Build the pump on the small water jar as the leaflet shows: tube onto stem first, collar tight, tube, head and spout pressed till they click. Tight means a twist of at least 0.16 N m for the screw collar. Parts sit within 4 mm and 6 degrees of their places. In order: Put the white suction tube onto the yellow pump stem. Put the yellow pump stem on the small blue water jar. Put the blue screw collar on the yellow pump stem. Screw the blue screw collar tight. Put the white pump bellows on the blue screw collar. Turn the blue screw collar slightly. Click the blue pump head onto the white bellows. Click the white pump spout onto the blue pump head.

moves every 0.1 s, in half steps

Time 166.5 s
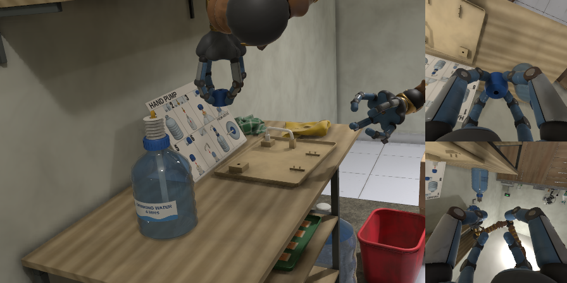C519 R605617597423497436551438441060t500460679i540500679m500539679r460500679e744558641 L497579563491599506558510419047t500533678i532500678m500467678r466500678e520519457

L448462444e503464462
L444460443i465498480m502536479r535503479e505466462
L442462443e506468466
L438464442e506470468
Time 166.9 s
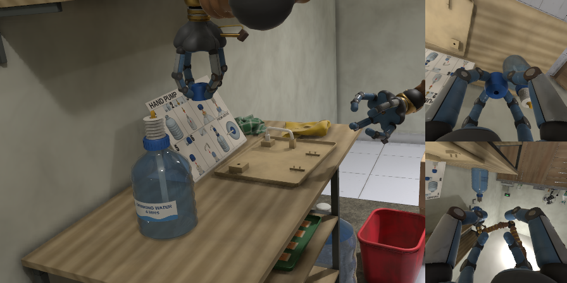C519 R605617597423497436551438441060t500460679i540500679m500539679r460500679e744558641 L484570550491599505558510419047t500533678i532500678m500467678r466500678e521511447

L436468441e507474473
L437474446e505478479
L440484450e504480483
L447496456
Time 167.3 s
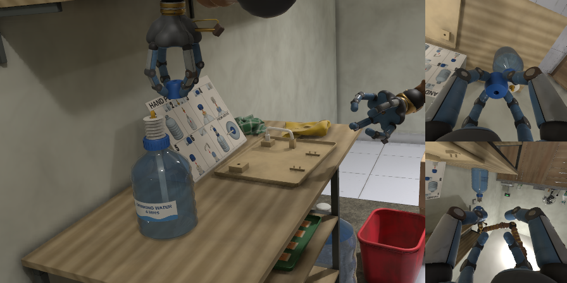C519 R605617597423497436551438441060t500460679i540500679m500539679r460500679e744558641 L470565538492599506558509419047t500533678i532500678m500467678r466500678e523506442

L452502461
L460506470
L467508475
L474508481
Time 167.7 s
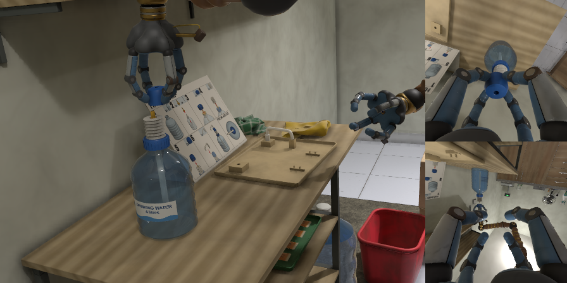C519 R605617597423497436551438441060t500460679i540500679m500539679r460500679e744558641 L460567531492599505558509419047t500533678i532500678m500467678r466500678e524506440

L479506487
L487504493
L495502497
hold
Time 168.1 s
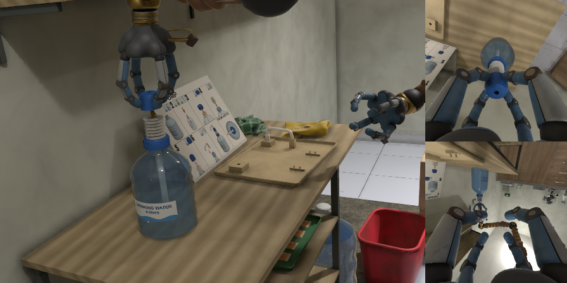C519 R605617597423497436551438441060t500460679i540500679m500539679r460500679e744558641 L456569529491599505558509419047t500533678i532500678m500467678r466500678e524506441

hold
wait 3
L504496501
L506496501
hold
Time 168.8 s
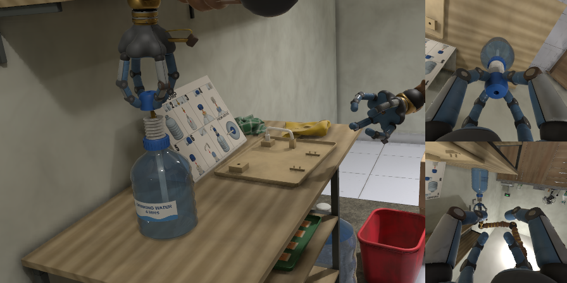C519 R605617597423497436551438441060t500460679i540500679m500539679r460500679e744558641 L456568529491599505558510419047t500533678i532500678m500467678r466500678e524506441

hold
hold
L503502503
L505506505
L505506505i465497480m502536480r536503479e497498503
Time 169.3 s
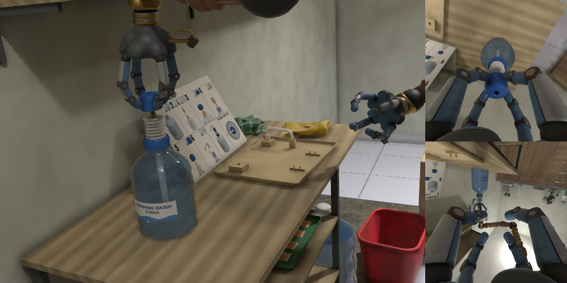C519 R605617597423497436551438441060t500460679i540500679m500539679r460500679e744558641 L456569529491599505558509419047t500533678i532500678m500467678r466500678e524507441

L503504503
hold
hold
hold
L504498499
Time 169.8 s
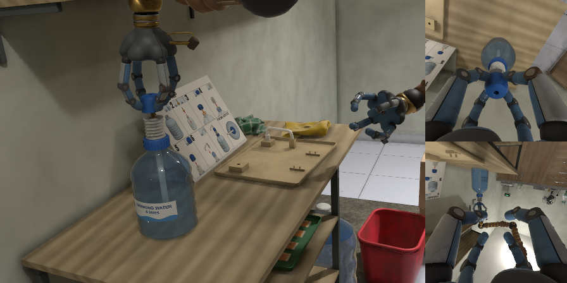C519 R605617597423497436551438441060t500460679i540500679m500539679r460500679e744558641 L456570529491599505558509419047t500533678i532500678m500467678r466500678e523506441

hold
L504500499
L502502499
L502506500
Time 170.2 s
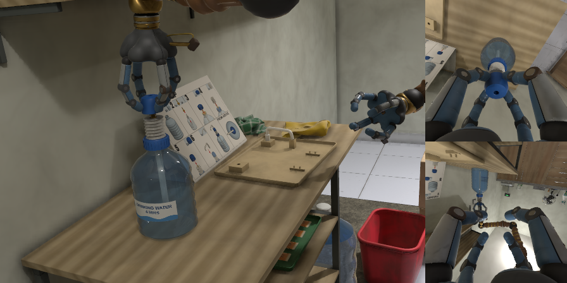C519 R605617597423497436551438441060t500460679i540500679m500539679r460500679e744558641 L456571529491599505558510419047t500533678i532500678m500467678r466500678e524507441

L502506500
hold
hold
L504504501
L504508501
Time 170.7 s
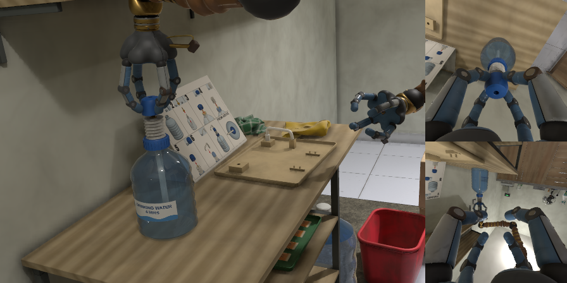C519 R605617597423497436551438441060t500460679i540500679m500539679r460500679e744558641 L456572529491599505558510419047t500533678i532500678m500467678r466500678e524507441

L504512501
L504512501
L502510500
L502510500
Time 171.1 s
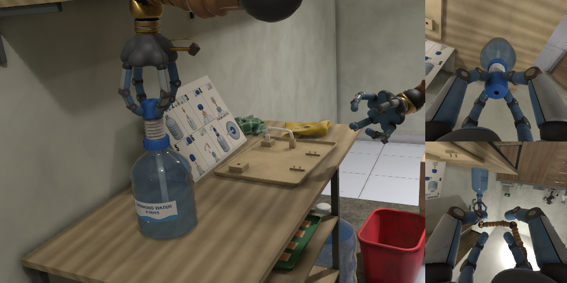C519 R605617597423497436551438441060t500460679i540500679m500539679r460500679e744558641 L456574529491599505558510419047t500533678i532500678m500467678r466500678e524508441

L504512501
L502514500
L502516500
L502512500
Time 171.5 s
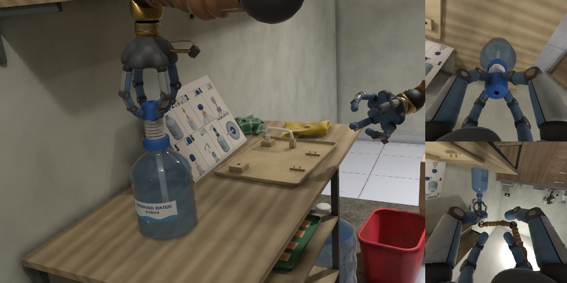C519 R605617597423497436551438441060t500460679i540500679m500539679r460500679e744558641 L456575529491599505558510419047t500533678i532500678m500467678r466500678e524509441

hold
L502510500
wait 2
L502512500
L502514499
L502516499
Li464500479m500537479r535500480
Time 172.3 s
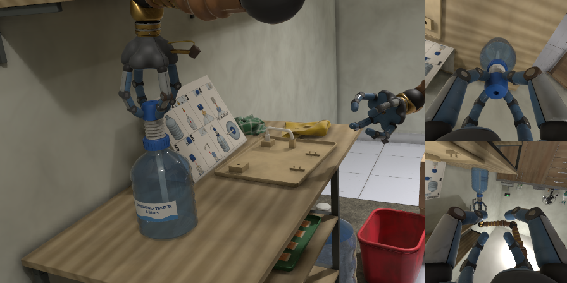C519 R605617597423497436551438441060t500460679i540500679m500539679r460500679e744558641 L456575529490599505558510419047t500533678i532500678m500467678r467499678e524509441

hold
L502516500
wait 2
L502512499
L502506499
L502502499
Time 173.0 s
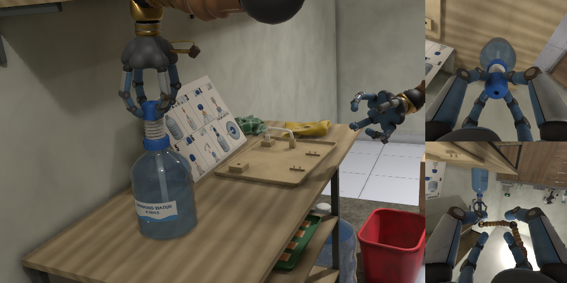C519 R605617597423497436551438441060t500460679i540500679m500539679r460500679e744558641 L456575529491599505558510419047t500533678i532500678m500467678r466499678e524509441

L504498499
L504494499
L504492499
L504492501
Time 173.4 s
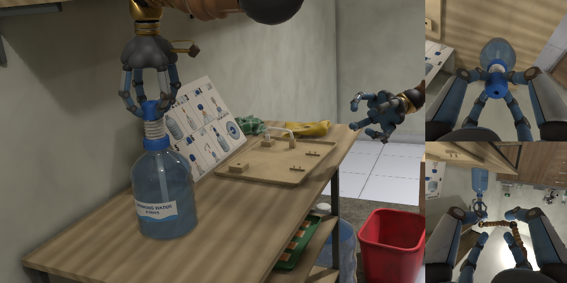C519 R605617597423497436551438441060t500460679i540500679m500539679r460500679e744558641 L456575529491599505558509419047t500533678i532501678m500467678r466499678e524509441

hold
hold
hold
hold
hold
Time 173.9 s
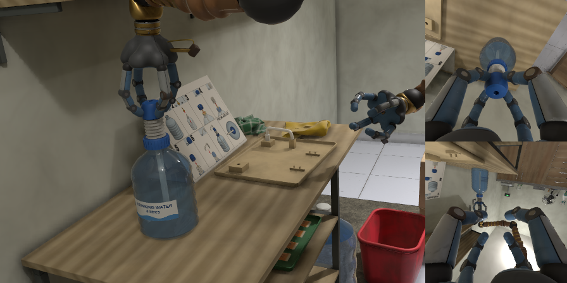C519 R605617597423497436551438441060t500460679i540500679m500539679r460500679e744558641 L456574529491599505558509419047t500533678i532501678m500467678r466499678e524509441

L504492499
L504490501
L504492501
hold
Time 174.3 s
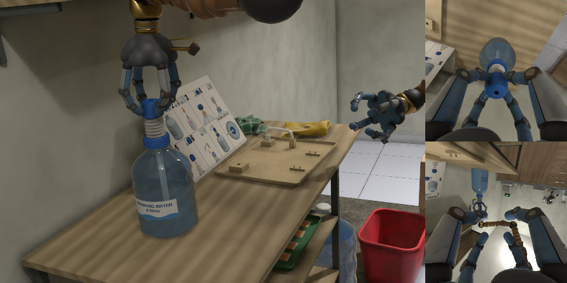C519 R605617597423497436551438441060t500460679i540500679m500539679r460500679e744558641 L456574529491599505558509419047t500533678i532501678m500467678r466499678e524509441

hold
hold
hold
hold
L504498501
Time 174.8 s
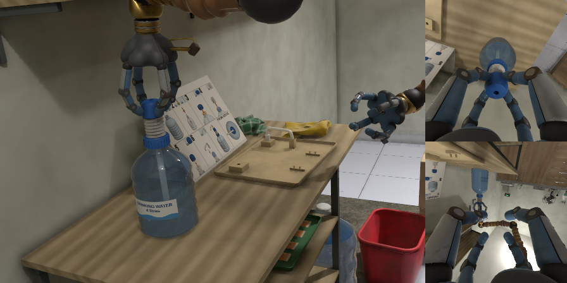C519 R605617597423497436551438441060t500460679i540500679m500539679r460500679e744558641 L456574529491599505558509419047t500533678i532501678m500467678r466499678e524509441

L504502501
L504504501e498496501
L504502501
hold
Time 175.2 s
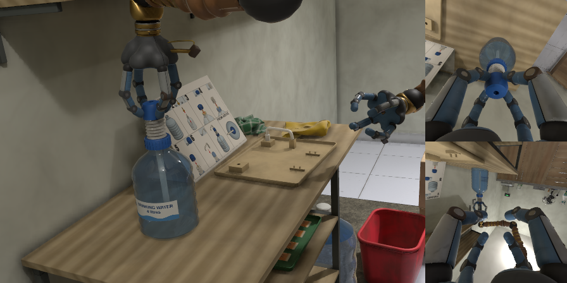C519 R605617597423497436551438441060t500460679i540500679m500539679r460500679e744558641 L457575529491599505558509419047t500533678i532501678m500467678r466499678e524508441

hold
Lt500481491i472499485m499529485r527501486
Lt500493497i490500496m500510496r510500496
Lt500501500i501500500m500499500r499500500
Lt500501500i501500500r499500500
Lt500502500i501500500m500499500r499500500
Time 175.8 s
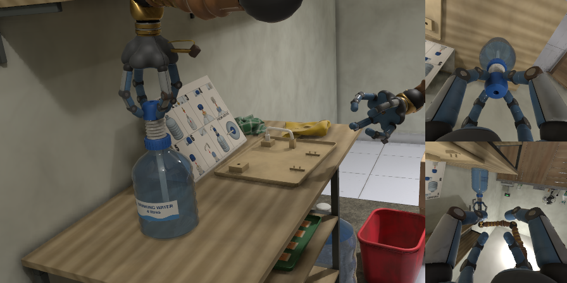C519 R605617597423497436551438441060t500460679i540500679m500539679r460500679e744558641 L457575529491599505558509419052t500536678i534501679m500464679r464499679e524508441

Lt500502500i501500500m500499500r498500500
Lt500506500i507500500m500494500r495500500
Lt500509500i511500499m500491500r491501500
Lt500506500i509500500r494501500
Li505500500m500496500
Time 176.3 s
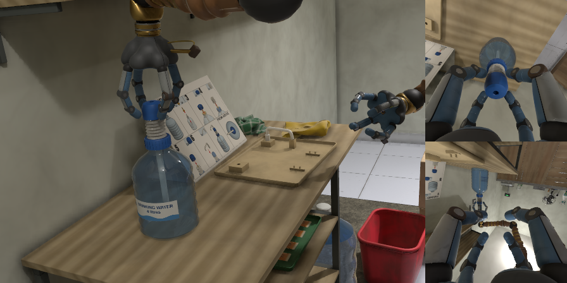C519 R605617597423497436551438441060t500460679i540500679m500539679r460500679e744558641 L457575529491599505558509419065t500543678i541501679m500458679r458499678e524509441

hold
hold
L504494501
L504490501
L502482499
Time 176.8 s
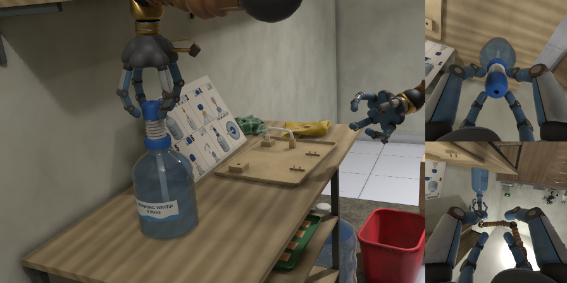C519 R605617597423497436551438441060t500460679i540500679m500539679r460500679e744558641 L457574529491599505558510419068t500544678i544501679m500456679r457500679e524508441

L500476498
L500468500
L502462500
L504458501
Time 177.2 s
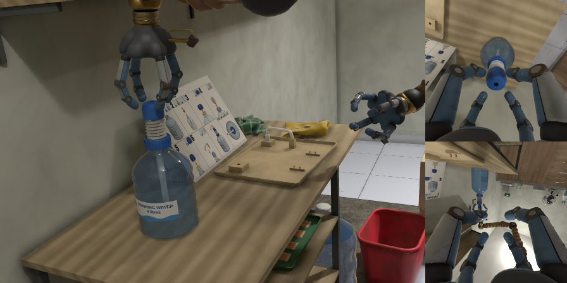C519 R605617597423497436551438441060t500460679i540500679m500539679r460500679e744558641 L456568529491599505558510419068t500544678i544501679m500456679r457500679e523505441

L504462501
L508476502
L513490507
L526496519e495496505
